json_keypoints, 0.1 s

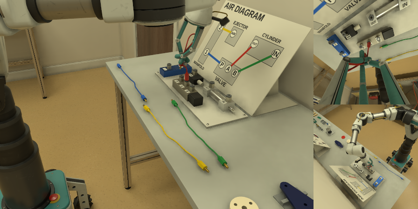R 600 -128 122, -18 21 -96, -86 -52 4, 31, tips 0 16 193, -28 -2 189, 10 -20 192. Base. Camera 162 -897 494, 35 78 -52, 91 -41 0
{"arm": {"points": [621.2, -153.2, 237.4, 621.7, -114.4, 121.0, 577.8, -140.9, 123.2], "thumb": [0.0, 15.9, 192.7], "index": [-28.0, -1.7, 188.5], "middle": [9.8, -19.8, 192.0]}, "base": [0.0, 0.0, 0.000]}

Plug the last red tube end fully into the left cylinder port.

{"arm": {"points": [608.5, -145.4, 234.3, 599.4, -115.4, 117.1, 568.2, -133.8, 120.4], "thumb": [0.0, 12.1, 194.8], "index": [-15.2, -8.7, 192.5], "middle": [14.2, -8.1, 193.2]}, "base": [0.0, -0.2, 0.000]}
